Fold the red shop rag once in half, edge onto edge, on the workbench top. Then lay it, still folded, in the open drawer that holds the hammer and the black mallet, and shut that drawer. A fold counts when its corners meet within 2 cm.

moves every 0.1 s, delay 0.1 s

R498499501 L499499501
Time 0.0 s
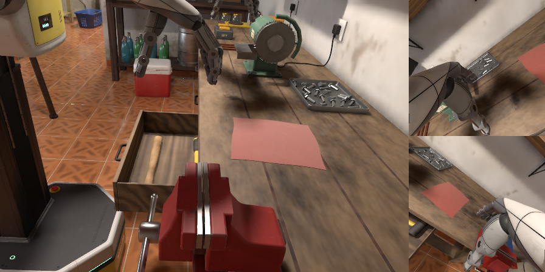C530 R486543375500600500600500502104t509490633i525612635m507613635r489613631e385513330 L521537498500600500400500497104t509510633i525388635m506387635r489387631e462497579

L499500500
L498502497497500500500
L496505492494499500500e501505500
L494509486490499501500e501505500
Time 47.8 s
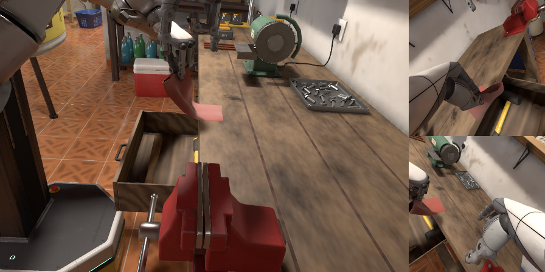C530 R491535391501600500590500544057t510501634i516601635m507547580r489543571e414541341 L483571449513599498418512555000t517459635i519443636m507451568r489453560e460560545

L491505489503518500500t502478492
L491506490503518500500t502478492
L492506491502518500500t502478492
L494508491502518500500t502478492
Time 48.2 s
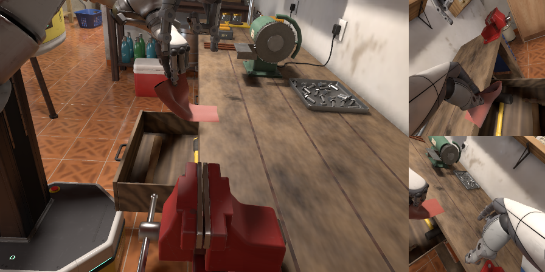C530 R491536391501600500590500544057t510501634i516601635m507547580r489543571e414541341 L479574443513599500438508578000t517459635i519443636m507451568r489453560e461557547

L495509492503518499500t502478492
L498516492503518499500t502478492
L501524491502518499500t502478492
L503529491502518499500t502478492
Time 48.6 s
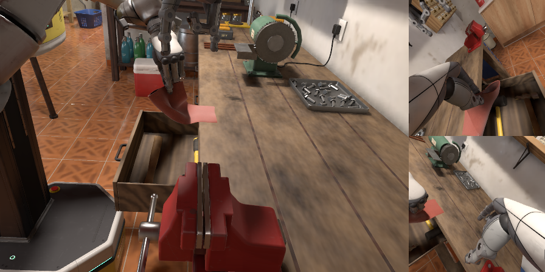C530 R491536391501600500590500544057t510501634i516601635m507547580r489543571e414541341 L478580439515599501462505592000t517459635i519443636m507451568r489453560e462556547

L506531493502517499500t502478492
L507531495502517499500t502478492
L507530495502516499500t502478492
L505520497501511499500t502478492
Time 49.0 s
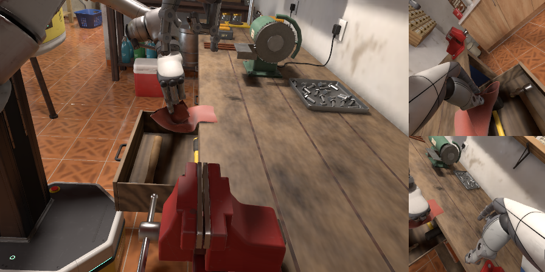C530 R491536391501600500590500544057t510501634i516601635m507547580r489543571e414541341 L480593436517599501488501599000t517459635i519443636m507451568r489453560e461557547

Lt502478492
Lt502478492
Lt502478492
Lt502478492
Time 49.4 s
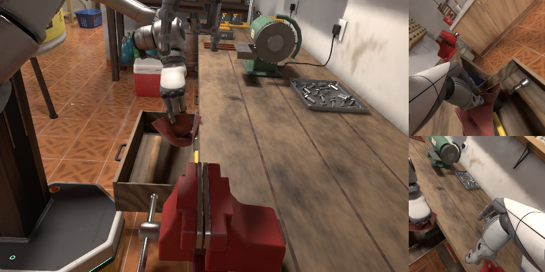C530 R491536391501600500590500544057t510501634i516601635m507547580r489543571e414541341 L481597435517599500494501600000t517459635i519443636m507451568r489453560e461557547

Lt502478492
Lt502478492
Lt502478492
Lt502478492
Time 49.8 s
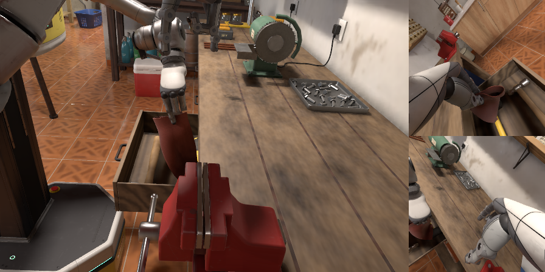C530 R491536391501600500590500544057t510501634i516601635m507547580r489543571e414541341 L481597435517599500494501600000t517459635i519443636m507451568r489453560e461557547

Lt502478492
Lt502478492
Lt502478492
Lt502478492
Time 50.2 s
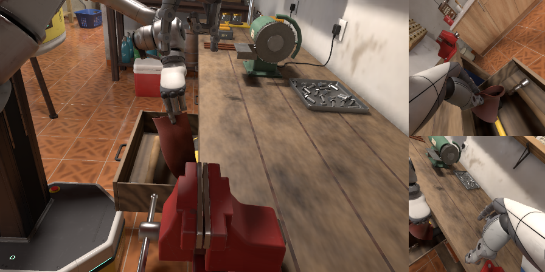C530 R491536391501600500590500544057t510501634i516601635m507547580r489543571e414541341 L481597435517599500494501600000t517459635i519443636m507451568r489453560e461557547

Lt502478492
Lt502478492
Lt502478492
Lt502478492
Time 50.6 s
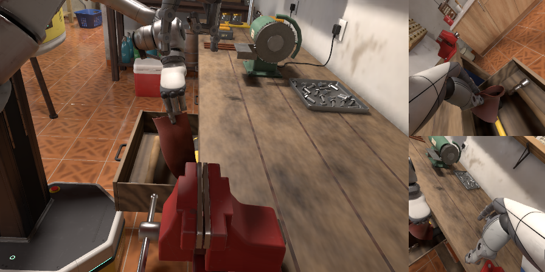C530 R491536391501600500590500544057t510501634i516601635m507547580r489543571e414541341 L481597435517599500494501600000t517459635i519443636m507451568r489453560e461557547

L497492503t502478492
L496484505500501500500t502478492
L495479506500502500500t502478492
L495479506500502500500t502478492
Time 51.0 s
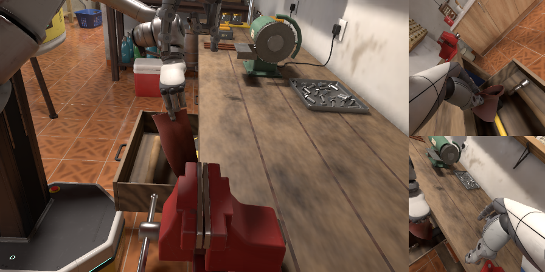C530 R491536391501600500590500544057t510501634i516601635m507547580r489543571e414541341 L481593436517598500495501600000t517459635i519443636m507451568r489453560e463554548

L496483508501502500500t502478492
L499489510t502478492
L500497509500501500500t502478492
L501504508t502478492
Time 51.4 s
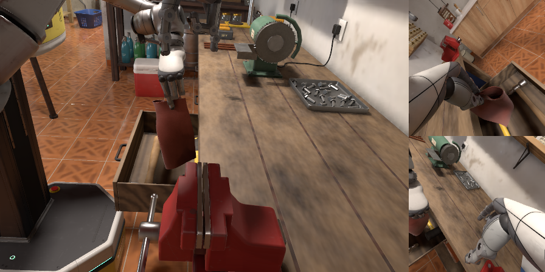C530 R491536391501600500590500544057t510501634i516601635m507547580r489543571e414541341 L480587439518598500497500600000t517459635i519443636m507451568r489453560e464551551

L502508508t502478492
L502509507t502478492
L501506504t502478492
Lt502478492
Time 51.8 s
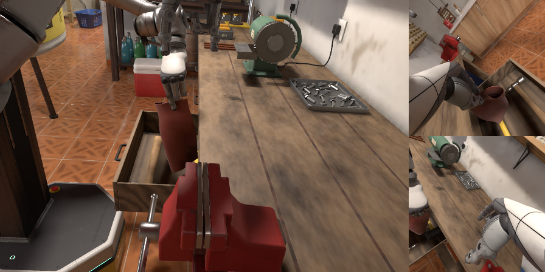C530 R491536391501600500590500544057t510501634i516601635m507547580r489543571e414541341 L481590442517598500498500600000t517459635i519443636m507451568r489453560e463552554

L499499501t502478492
Lt502478492
Lt502478492
Lt502478492
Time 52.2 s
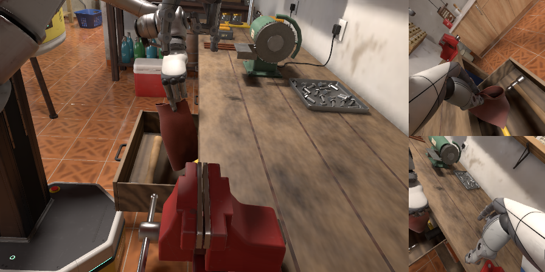C530 R491536391501600500590500544057t510501634i516601635m507547580r489543571e414541341 L481591442518598500498500600000t517459635i519443636m507451568r489453560e463553554

Lt502478492
Lt502478492
Lt502478492
Lt502478492
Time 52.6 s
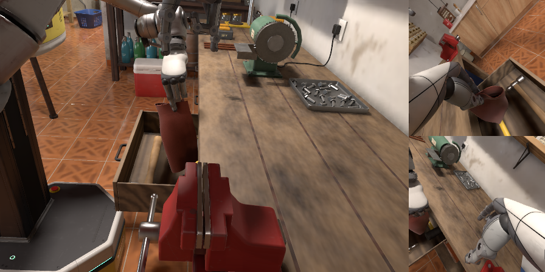C530 R491536391501600500590500544057t510501634i516601635m507547580r489543571e414541341 L481591442518598500498500600000t517459635i519443636m507451568r489453560e463553554

Lt502478492
Lt502478492
Lt502478492
Lt502478492
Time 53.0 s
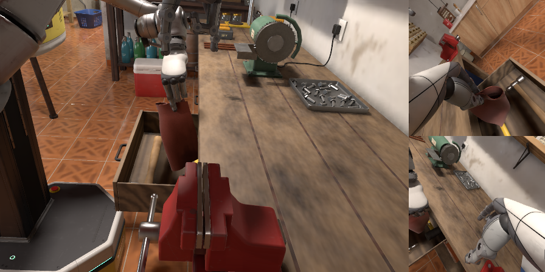C530 R491536391501600500590500544057t510501634i516601635m507547580r489543571e414541341 L481591442518598500498500600000t517459635i519443636m507451568r489453560e463553554

Lt502478492
Lt502478492
Lt502478492
Lt502478492
